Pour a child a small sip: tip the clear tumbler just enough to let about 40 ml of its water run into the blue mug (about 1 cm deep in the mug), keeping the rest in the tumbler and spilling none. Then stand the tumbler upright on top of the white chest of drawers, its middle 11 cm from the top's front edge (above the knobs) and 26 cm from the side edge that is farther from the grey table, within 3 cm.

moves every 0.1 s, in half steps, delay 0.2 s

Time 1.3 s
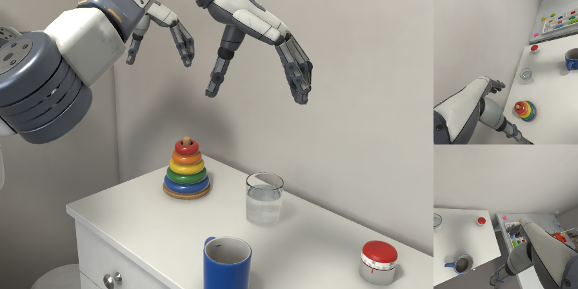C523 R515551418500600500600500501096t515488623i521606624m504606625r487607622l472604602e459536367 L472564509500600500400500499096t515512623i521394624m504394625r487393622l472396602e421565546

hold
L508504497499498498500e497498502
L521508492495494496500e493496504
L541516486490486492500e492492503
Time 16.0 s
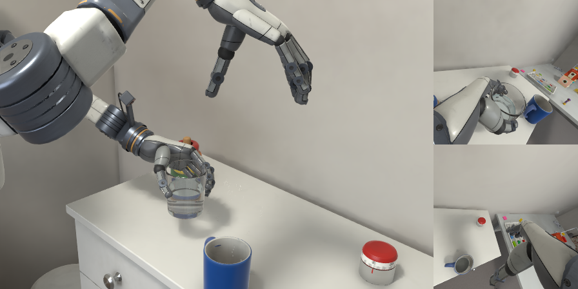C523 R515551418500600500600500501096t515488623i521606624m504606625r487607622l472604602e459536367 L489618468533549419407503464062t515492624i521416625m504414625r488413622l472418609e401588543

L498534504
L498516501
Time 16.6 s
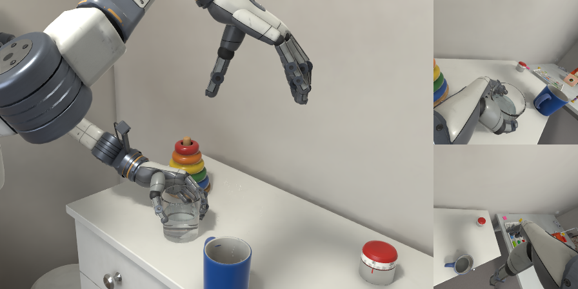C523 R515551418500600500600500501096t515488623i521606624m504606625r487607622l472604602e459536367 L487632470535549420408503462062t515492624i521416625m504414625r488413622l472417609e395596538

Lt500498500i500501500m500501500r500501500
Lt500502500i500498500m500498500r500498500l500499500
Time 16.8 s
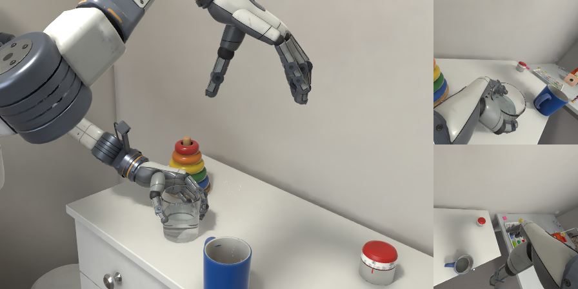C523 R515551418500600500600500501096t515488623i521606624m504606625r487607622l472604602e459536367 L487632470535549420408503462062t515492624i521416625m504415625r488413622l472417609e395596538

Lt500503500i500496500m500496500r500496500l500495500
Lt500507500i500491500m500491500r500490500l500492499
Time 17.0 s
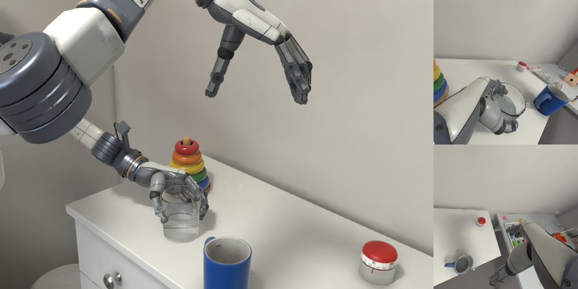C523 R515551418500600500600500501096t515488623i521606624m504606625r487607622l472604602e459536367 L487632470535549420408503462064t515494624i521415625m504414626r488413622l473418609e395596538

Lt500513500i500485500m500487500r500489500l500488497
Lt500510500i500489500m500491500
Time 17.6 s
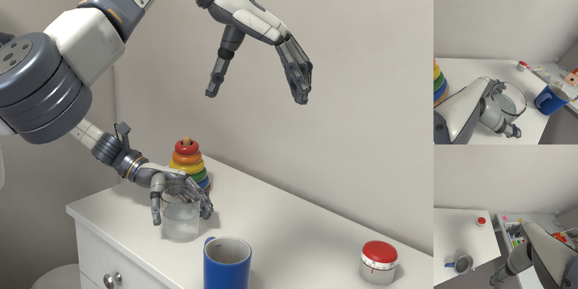C523 R515551418500600500600500501096t515488623i521606624m504606625r487607622l472604602e459536367 L487632470535549420408503462092t515507624i521400625m504401626r488401622l472403606e395596538

L499480498493500497500i500495499
L498458497487500494500i500495499e494490506
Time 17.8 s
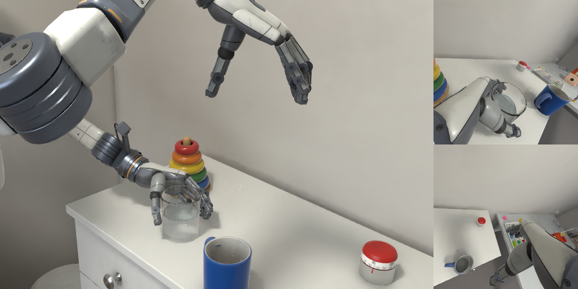C523 R515551418500600500600500501096t515488623i521606624m504606625r487607622l472604602e459536367 L487632470535549420408503462090t515506624i521401625m504401626r488401622l473402606e395596538

L501432494478500490500
L504412491471500488500
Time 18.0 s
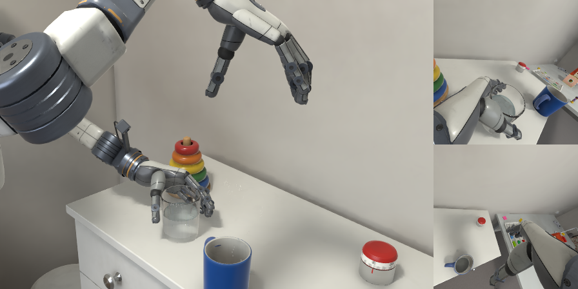C523 R515551418500600500600500501096t515488623i521606624m504606625r487607622l472604602e459536367 L487630470535547419408503461096t515511623i521396625m504395626r488395622l472399604e394596538

L503404489467500485500
L503404486467500485500
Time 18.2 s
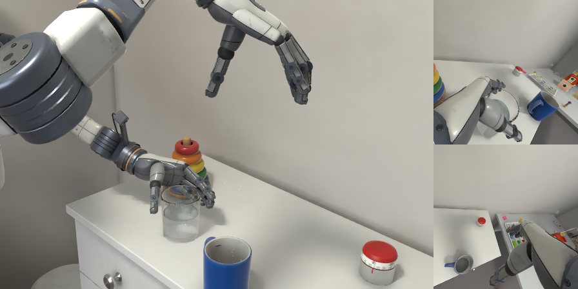C523 R515551418500600500600500501096t515488623i521606624m504606625r487607622l472604602e459536367 L487623470537540416408503461096t515513623i521395624m504394626r488394622l472398604e393594539

L505410482467500485500
L507424481470500486500
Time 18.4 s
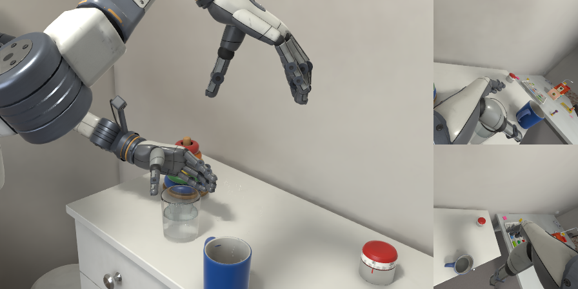C523 R515551418500600500600500501096t515488623i521606624m504606625r487607622l472604602e459536367 L488612468538527412408503461096t515513623i521394624m504394626r488394622l472398604e392595539

L506448487479500489500
L505468492490500495500
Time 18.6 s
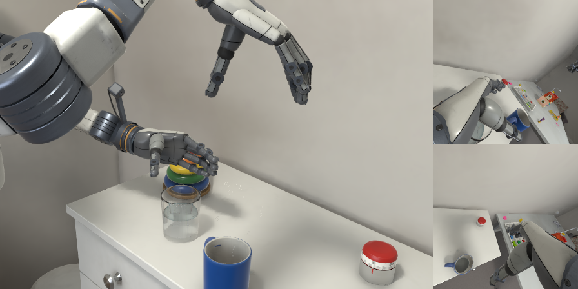C523 R515551418500600500600500501096t515488623i521606624m504606625r487607622l472604602e459536367 L488601466540514409408503460096t515513623i521394624m504394626r488394622l472398604e391597537

L502486496494500499500
hold
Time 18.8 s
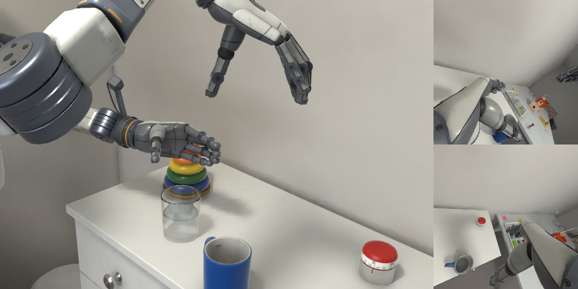C523 R515551418500600500600500501096t515488623i521606624m504606625r487607622l472604602e459536367 L489594464540504408408503460096t515513623i521394624m504394626r488394622l472398604e392600535

hold
hold
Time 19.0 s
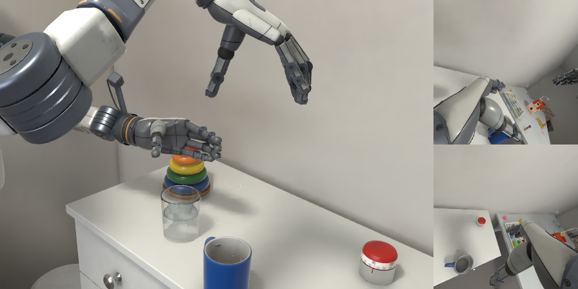C523 R515551418500600500600500501096t515488623i521606624m504606625r487607622l472604602e459536367 L489593464540503408408503460096t515513623i521394624m504394626r488394622l472398604e392601534

hold
hold
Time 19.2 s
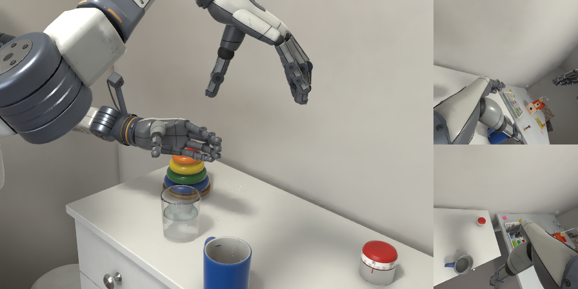C523 R515551418500600500600500501096t515488623i521606624m504606625r487607622l472604602e459536367 L489593464540503408408503460096t515513623i521394624m504394626r488394622l472398604e392601534

hold
hold
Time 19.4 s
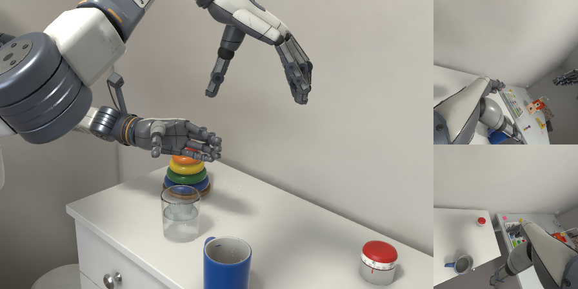C523 R515551418500600500600500501096t515488623i521606624m504606625r487607622l472604602e459536367 L489593464540503408408503460096t515513623i521394624m504394626r488394622l472398604e392601534

hold
hold
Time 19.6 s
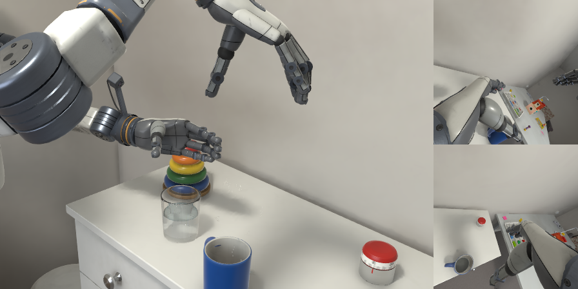C523 R515551418500600500600500501096t515488623i521606624m504606625r487607622l472604602e459536367 L489593464540503408408503460096t515513623i521394624m504394626r488394622l472398604e392601534

hold
hold
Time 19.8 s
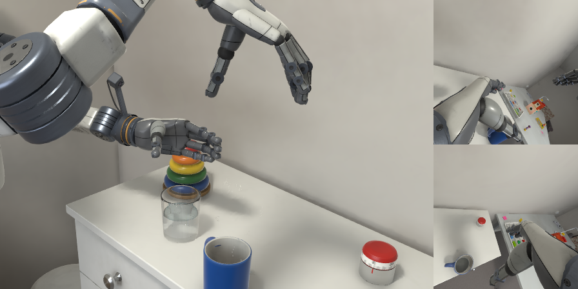C523 R515551418500600500600500501096t515488623i521606624m504606625r487607622l472604602e459536367 L489593464540503408408503460096t515513623i521394624m504394626r488394622l472398604e392601534

hold
hold
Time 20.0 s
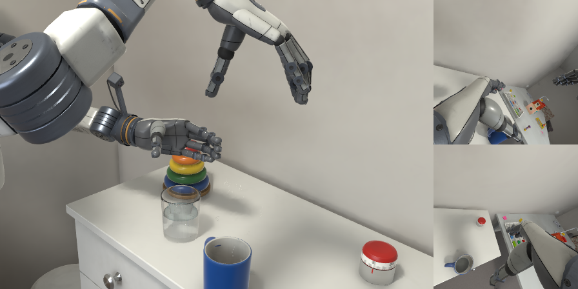C523 R515551418500600500600500501096t515488623i521606624m504606625r487607622l472604602e459536367 L489593464540503408408503460096t515513623i521394624m504394626r488394622l472398604e392601534

hold
hold
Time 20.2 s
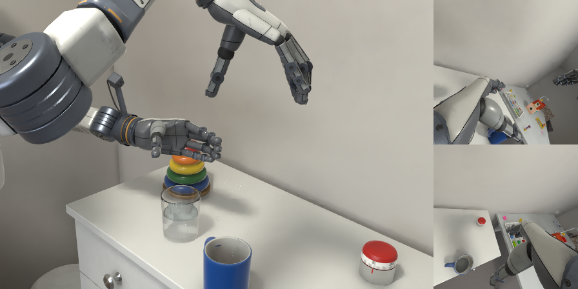C523 R515551418500600500600500501096t515488623i521606624m504606625r487607622l472604602e459536367 L489593464540503408408503460096t515513623i521394624m504394626r488394622l472398604e392601534

hold
hold
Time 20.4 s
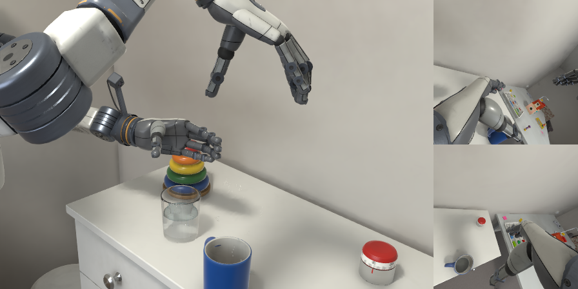C523 R515551418500600500600500501096t515488623i521606624m504606625r487607622l472604602e459536367 L489593464540503408408503460096t515513623i521394624m504394626r488394622l472398604e392601534

done
